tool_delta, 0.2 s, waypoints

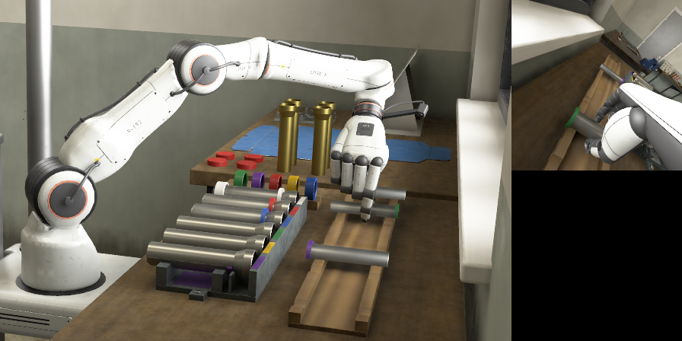R 253 472 1706, -1 100 -4, -23 -4 -97, 20, tips 21 36 177, 22 93 178, 9 62 97, -14 58 86, -30 57 78. Camera 495, 1 23 97, 100 -5 0

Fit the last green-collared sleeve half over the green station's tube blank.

R500500500500500500485t501516497i502485496m500500497r500501497l500501498
